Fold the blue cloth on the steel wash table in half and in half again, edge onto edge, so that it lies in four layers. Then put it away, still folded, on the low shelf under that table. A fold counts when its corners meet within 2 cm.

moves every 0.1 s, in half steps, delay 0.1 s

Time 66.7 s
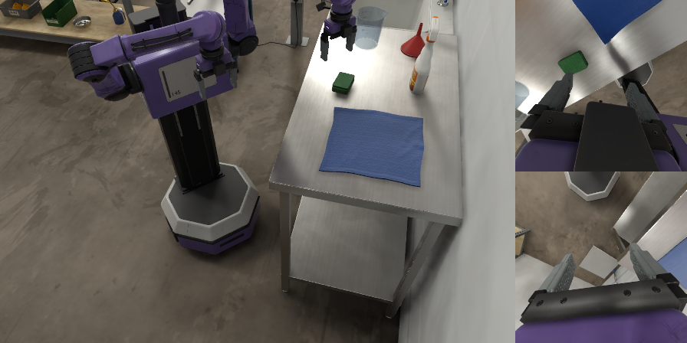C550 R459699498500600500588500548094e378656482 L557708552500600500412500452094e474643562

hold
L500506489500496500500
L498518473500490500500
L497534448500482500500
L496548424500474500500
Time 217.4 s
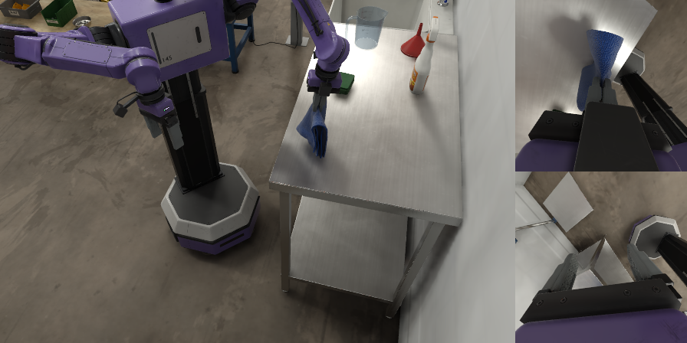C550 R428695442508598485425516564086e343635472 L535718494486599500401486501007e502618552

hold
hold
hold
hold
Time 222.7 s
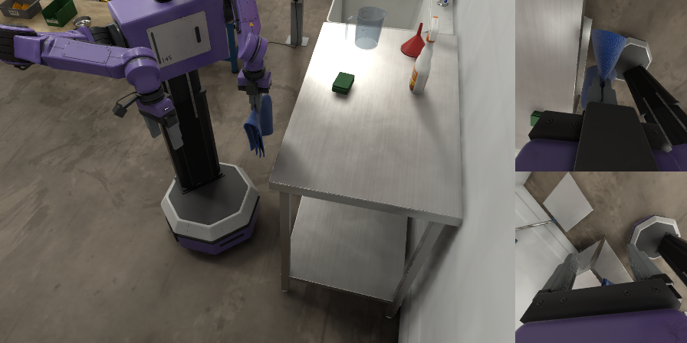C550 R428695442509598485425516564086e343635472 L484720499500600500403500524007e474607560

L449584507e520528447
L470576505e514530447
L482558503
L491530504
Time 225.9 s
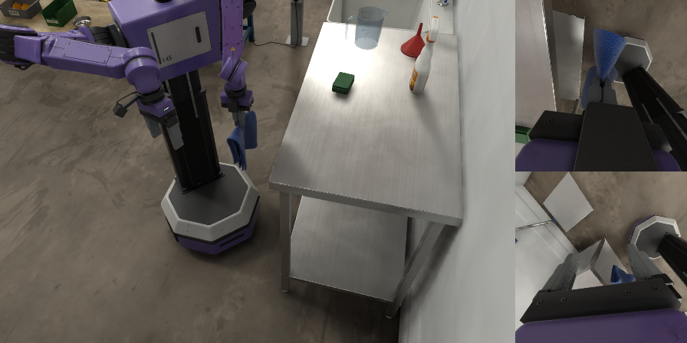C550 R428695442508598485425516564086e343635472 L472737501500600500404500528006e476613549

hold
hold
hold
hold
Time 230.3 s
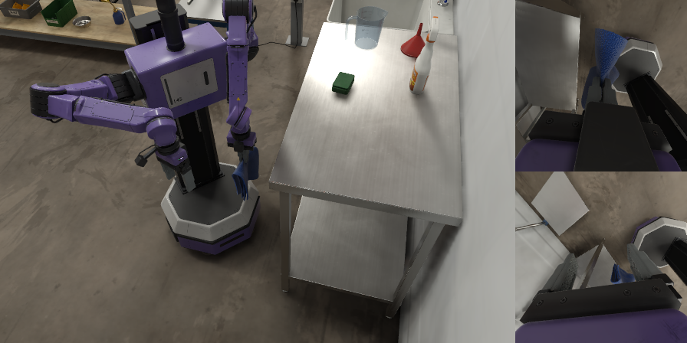C550 R428742442509598485425516564086e342681472 L472784501500600500404500528006e476659547

R500548500e498550501 L500548500e498550501
R500550500e498550501 L500550500e500550500
R500548500e498550501 L500548500e500548500
R500548500e498548501 L501548502e500548500
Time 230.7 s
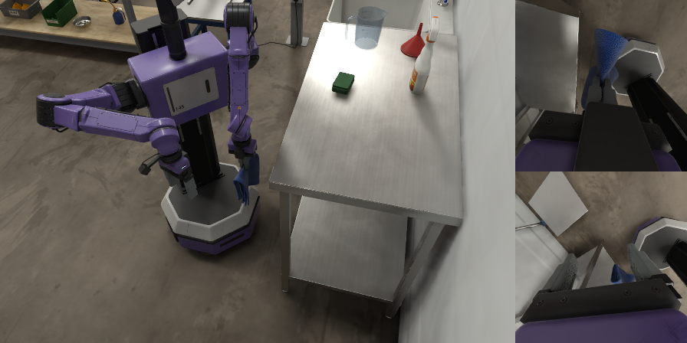C550 R428751442509598485425516564086e342690472 L472794501500600500404500528006e476669547

R500548500e498548501 L500548500e500548500
R500548500e498548501 L500548500e500548500
R500550500e498548501 L500548500e500548500
R500546500e498548501 L500546500e498548501
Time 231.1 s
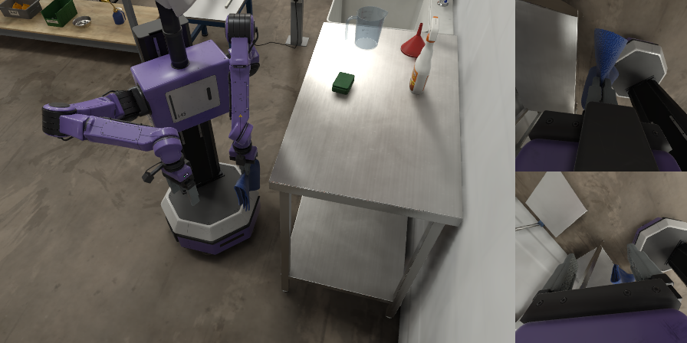C550 R428760442509598485425516564086e342699472 L472803501500600500404500528006e476678547

R500548500e498548501 L500546500e498548501
R500546500e498548501 L500548500e500548500
R500548500e498548501 L500548500e500548500
R500546500e498548501 L500546500e501548502
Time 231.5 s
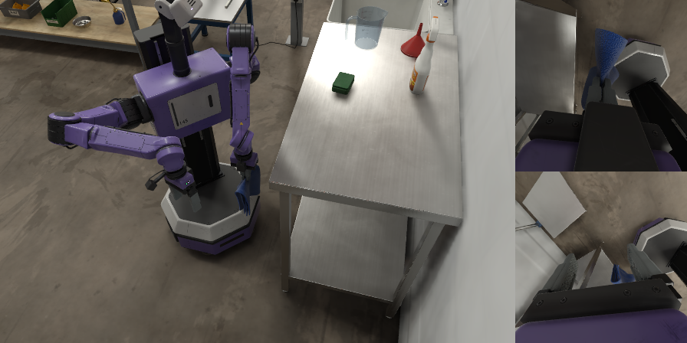C550 R428768442509598485425516564086e342708472 L472810501500600500404500528006e476686547

R501548502e498548501 L500548500e500548500
R501548502e498548501 L500548500e500548500
R500548500e498548501 L500548500e500548500
R500548500e498548501 L500546500e498548501
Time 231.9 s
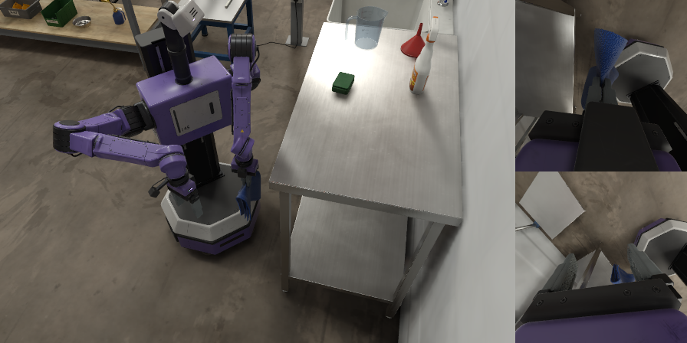C550 R428778442509598485425517564086e342717472 L472821501500600500404500528006e476695547

R500546500e498548501 L500546500e499546503
R500546500e498548501 L501546502e498548501
R500546500e498548501 L501546502e501546502
R500542500e499546503 L500542500e501544504
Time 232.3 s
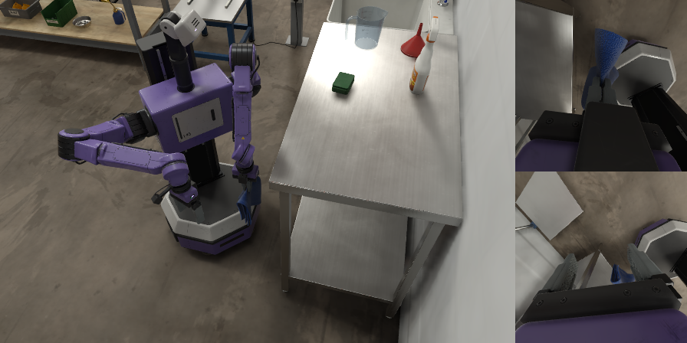C550 R428787442509598485425516564086e342726472 L472829501500600500404500528006e476704547

R500534500e499544503 L500534500e501542508
R500526500e499534503 L500526500e501532508
R500518500e499522503 L500518500e500522504
R500510500e498510501 L498512501
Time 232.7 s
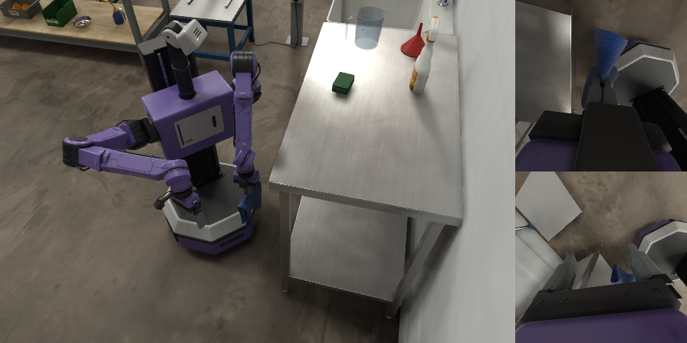C550 R428794442508598485425516564086e342734472 L472836501500600500404500528006e476712549

hold
L500502500
hold
hold
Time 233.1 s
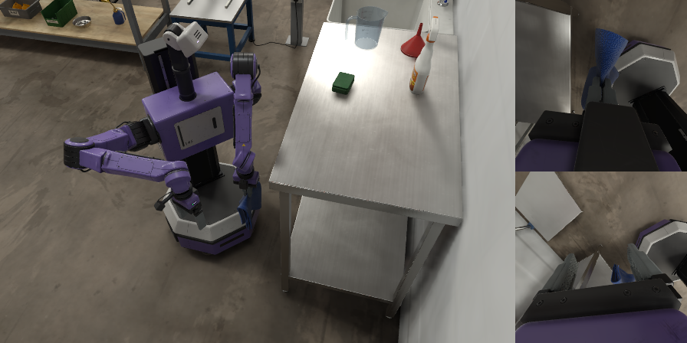C550 R428795442509598485425516564086e342735472 L472837501500600500404500528006e476713549

hold
hold
hold
hold
hold
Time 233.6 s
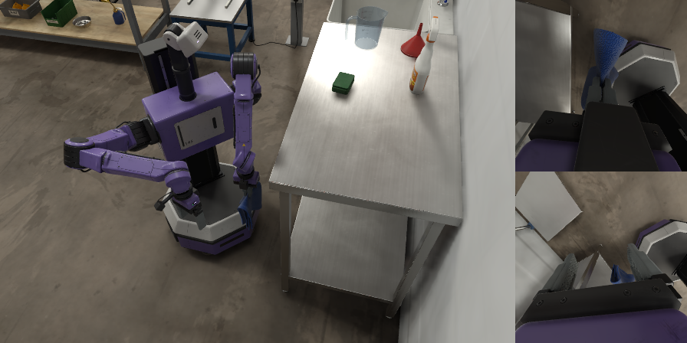C550 R428795442508598485425516564086e342735472 L472837501500600500404500528006e476713549

hold
hold
hold
hold
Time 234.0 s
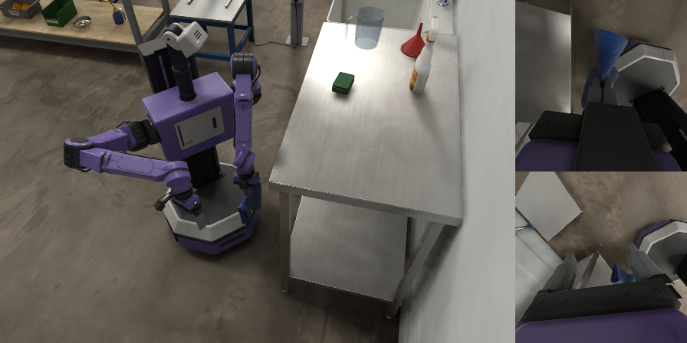C550 R428795442508598485425516564086e342735472 L472837501500600500404500528006e476713549

hold
hold
hold
hold
hold
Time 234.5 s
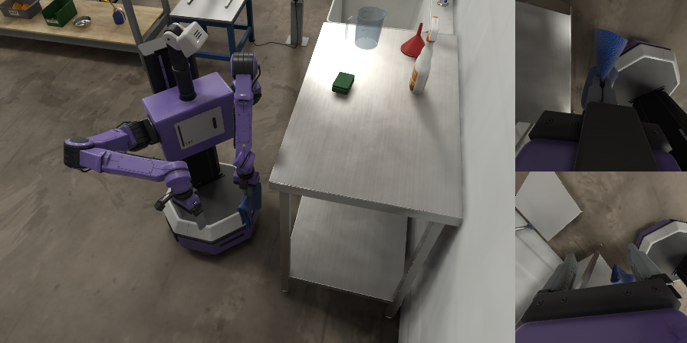C550 R428795442508598485425516564086e342735472 L472837501500600500404500528006e476713549

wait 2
R501504502 L500502500
R501510502e498510501 L500510500e500510500
R500520500e498520501 L500518500e500518500
R500528500e498530501 L501528502e501528502
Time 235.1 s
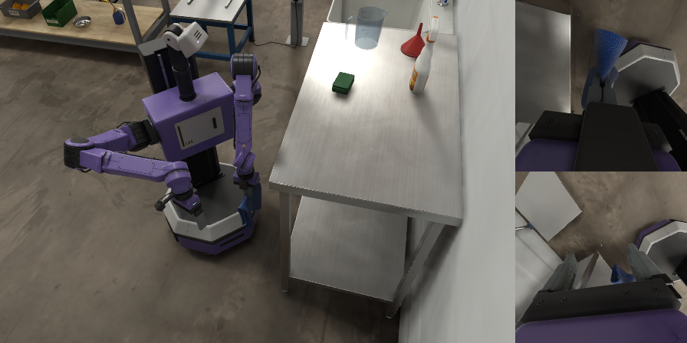C550 R428796442509598485425516564086e342735472 L472839501500600500404500528006e476714548

R500534500e498536501 L500534500e499536503
R500544500e498544501 L500544500e500544500
R500552500e500548500 L500552500e499550496
R500560500e499552498 L500560500e499554492
